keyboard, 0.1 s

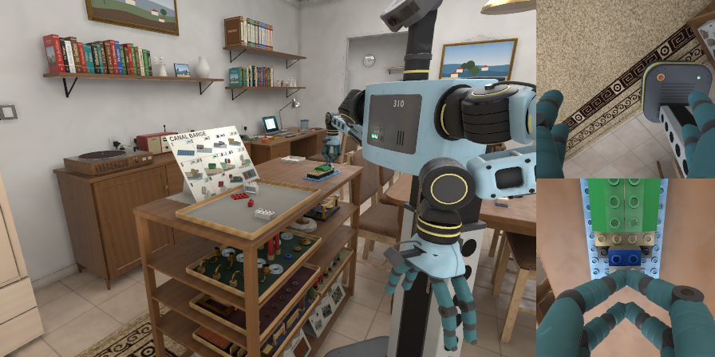R 332 353 1577, -1 100 0, -77 -1 64, 0, tips 18 -3 130, 19 6 129, -19 5 130, -19 -5 130. L 259 352 426, 0 100 0, -30 0 96, 112, tips 19 66 131, 19 -66 131, -19 -66 131, -19 66 131. Base. Camera 421, 0 27 96, 100 2 0

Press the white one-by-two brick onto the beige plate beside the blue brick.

R> a2 r6 s2
